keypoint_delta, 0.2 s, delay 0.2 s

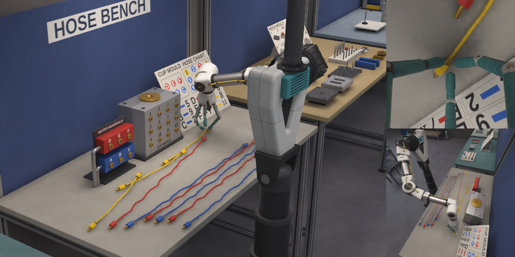R 61 1132 2596, -1 96 28, -91 -12 39, 17, tips 0 -17 198, 12 7 197, -12 7 197. Base. Camera 1159, 0 40 92, 100 0 0

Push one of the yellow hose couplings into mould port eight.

R500505499512502495485498507t500495502i507505503m493505503 B500500500
